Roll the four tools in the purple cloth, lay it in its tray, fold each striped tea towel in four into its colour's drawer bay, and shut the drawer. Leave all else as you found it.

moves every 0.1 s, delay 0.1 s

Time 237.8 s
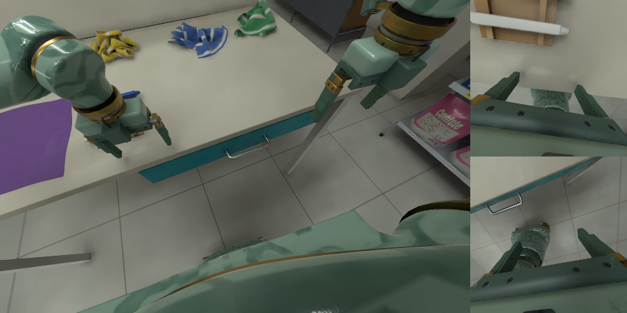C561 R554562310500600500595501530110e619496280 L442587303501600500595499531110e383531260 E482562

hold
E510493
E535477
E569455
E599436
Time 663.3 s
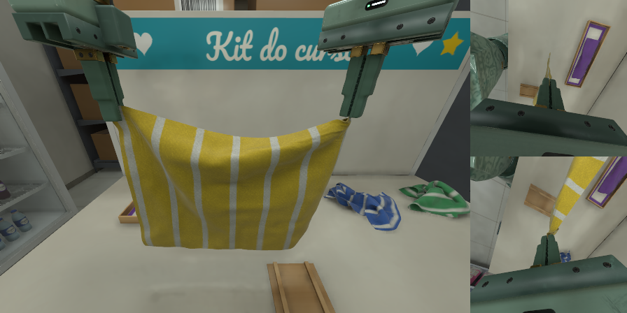C524 R540510309500600500437500578002e589491268 L456512309500600500499500600002e410486262 E500524

R500500500500514500500 L499501500500501500500
R500500500500513500500
R500500500500513500500e500499498 L500500499
R500500499500512500500
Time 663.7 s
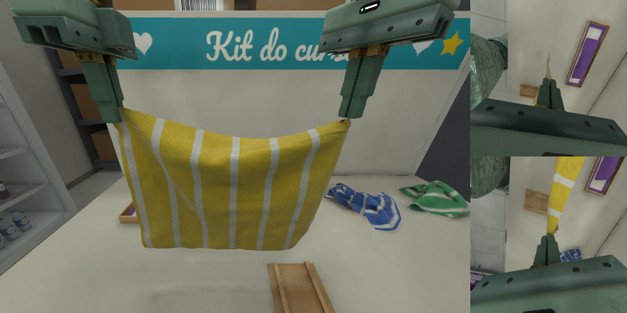C524 R540511309500600500457500590002e589491268 L455512309500600500500500600002e409487262 E500524

R500500499500511500500 L500501500
R501500500500511500500
R501500500500510500500 L500501500
R500500500500508500500
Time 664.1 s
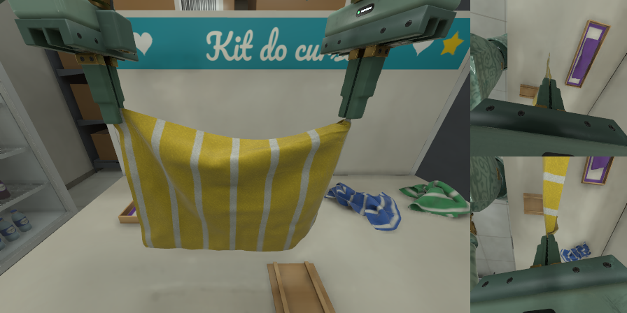C524 R541511309500600500471500596002e589491268 L455513309500600500500500600002e409487262 E500524

R500500499500508500500 L500500499
R500500499500507500500
R500500499500506500500
R500500500500505500500
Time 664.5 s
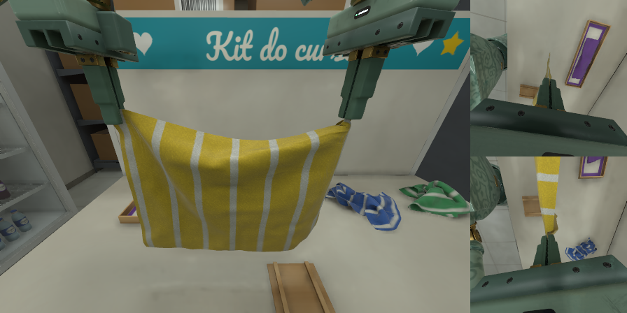C524 R541511309500600500481500598002e589492269 L455513309500600500500500600002e409487262 E500524

R500500500500504500500
R500500499
R500500498500501500500
R500499499500501500500
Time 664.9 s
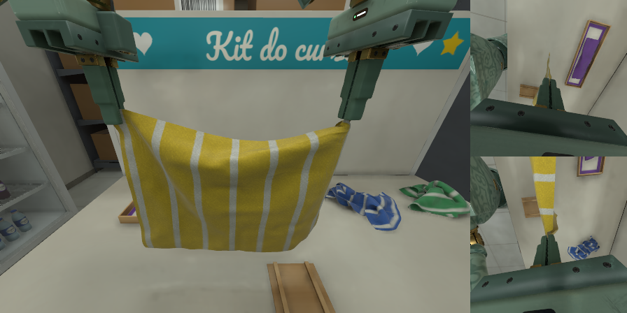C524 R541511309500600500485500599002e589492269 L455513309500600500500500600002e409487262 E500524

hold
hold
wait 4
B498502500
B493508500
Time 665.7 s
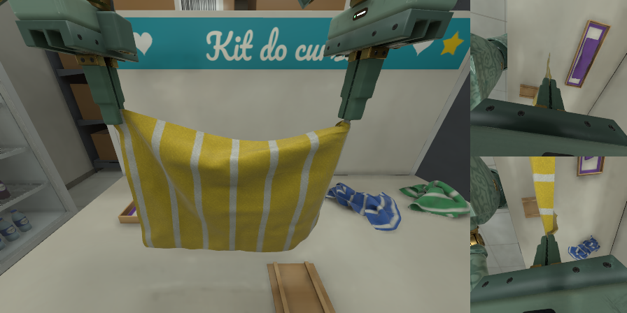C524 R541511309500600500486500599002e589492269 L455513309500600500500500600002e409487262 E500524

L499499499 B487517501
L497499498501500500500 B480525501
B475532501
B471537502
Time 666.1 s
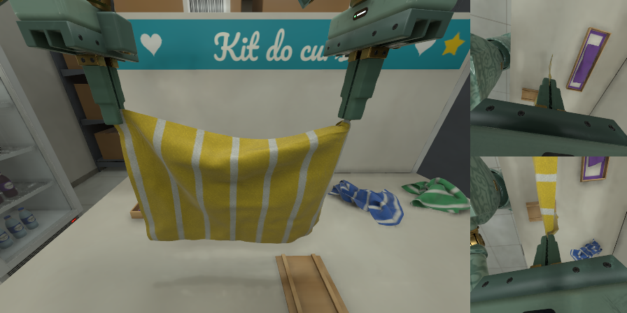C524 R541511309500600499486501599002e591492270 L455513309500600501500499600002e411487263 E500524

B469539502
B469539502
B470537501
B474533501
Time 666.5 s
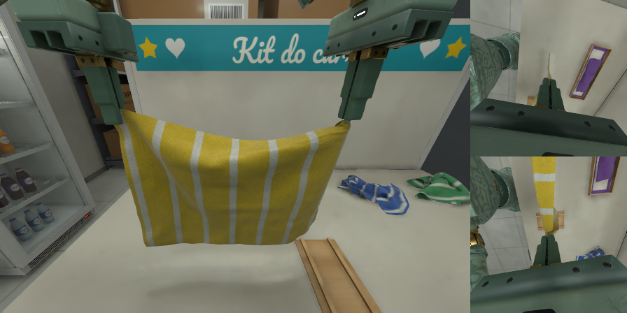C524 R541511309500600500486500599002e591492271 L455513309500600501500499600002e411487264 E500524

B479526501
B486518501
B493509501
hold
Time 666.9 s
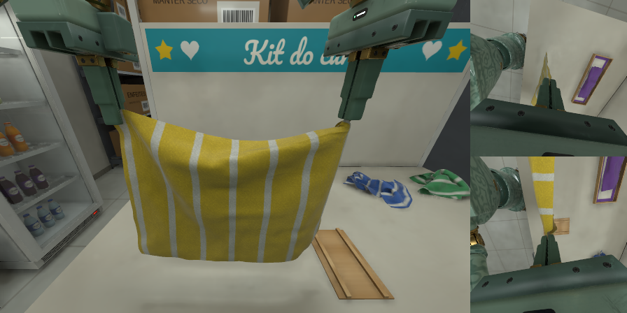C523 R541511309500600500486500599002e590492270 L455513309500600501500499600002e410487263 E500524

hold
hold
hold
hold
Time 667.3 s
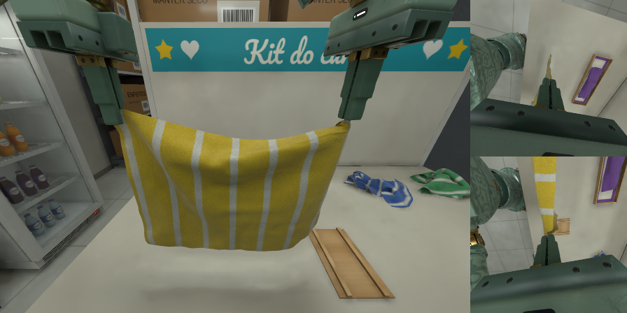C524 R541511309500600499486501599002e589492269 L455513309500600501500499600002e409487262 E500524

hold
hold
hold
hold
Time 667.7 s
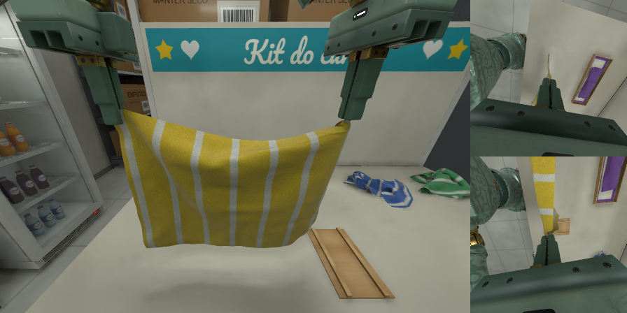C524 R541511309500600500486500599002e589492269 L455513309500600501500499600002e409487262 E500524

hold
hold
hold
hold
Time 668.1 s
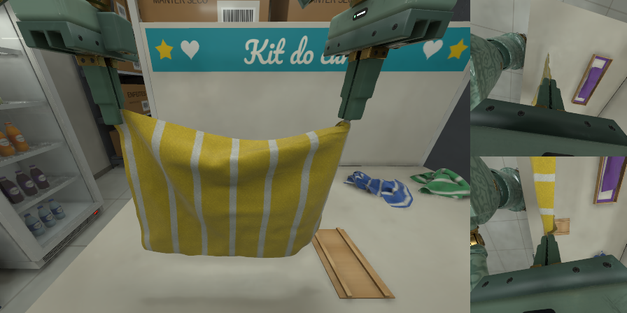C524 R541511309500600500486500599002e589492269 L455513309500600501500499600002e409487262 E500524

L499500499
R501501499500501500500 L497500499
R502501499 L496501499
R503501499500502500500e503499497 L495502499
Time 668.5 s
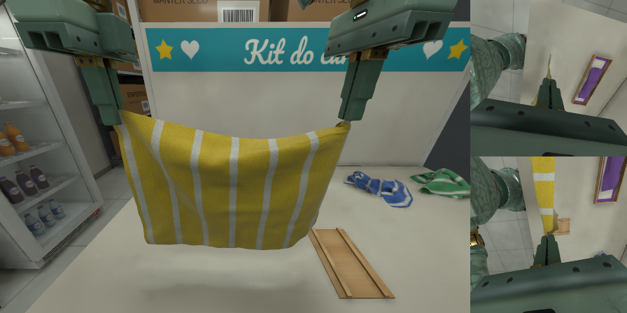C524 R541512309500600500486501599002e589492269 L455513309500600501500499600002e409487262 E500524

R503501499e503499497 L495502499
R502502499500502500500e503500498 L495502500
R502502499 L495502500
R502502499500502500500 L495503500
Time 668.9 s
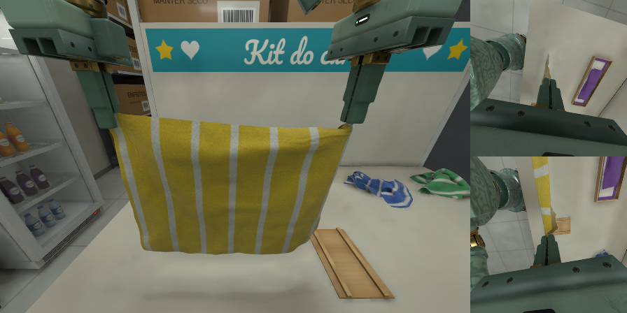C524 R542513309500600499489501599002e590492269 L453514310500600501500499600002e407488262 E500524

R502502499 L495502499500501500500
R502502499500501500500 L495502499
R503502499500502500500 L494503499
R503502498 L495503499
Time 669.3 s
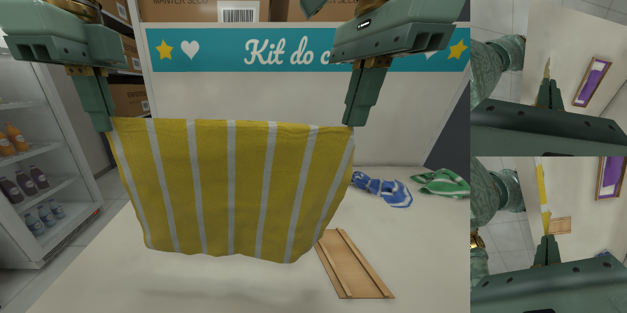C524 R543514309500600499491501600002e592493269 L450516310500600501501499600002e405489262 E500524

R499499499500500500500 L501498499
hold
L502498499
hold
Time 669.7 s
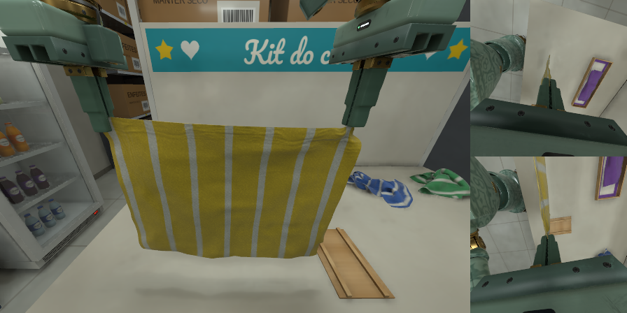C524 R543514309500600499491501600002e592493269 L450515310500600501501499600002e404489261 E500524

hold
hold
hold
hold
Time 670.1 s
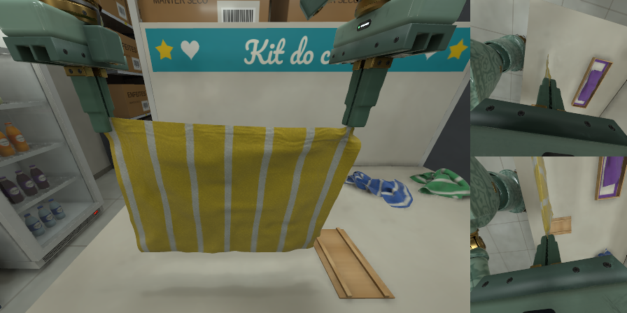C524 R543514309500600499491501600002e592493269 L450516310500600501501499600002e404489261 E500524

hold
hold
hold
hold
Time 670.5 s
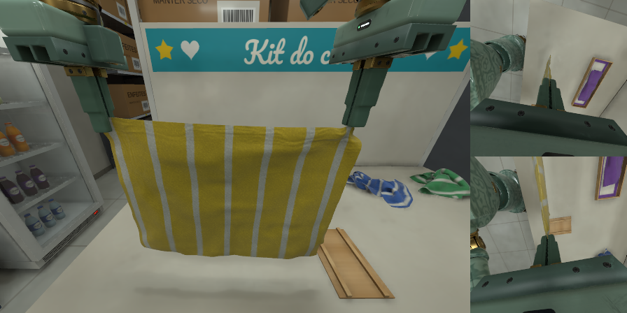C524 R543514309500600499491501600002e592493269 L450516310500600501501499600002e404489261 E500524

hold
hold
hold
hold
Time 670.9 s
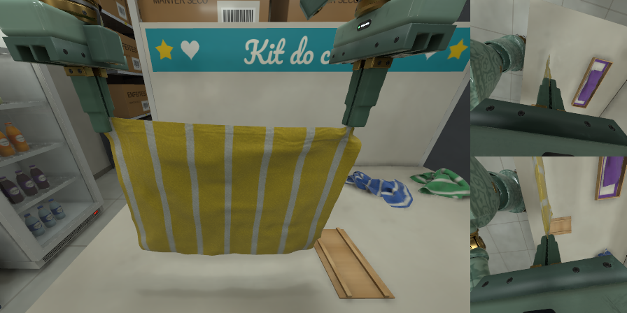C524 R543514309500600499491501600002e592493269 L450516310500600501501499600002e404489261 E500524

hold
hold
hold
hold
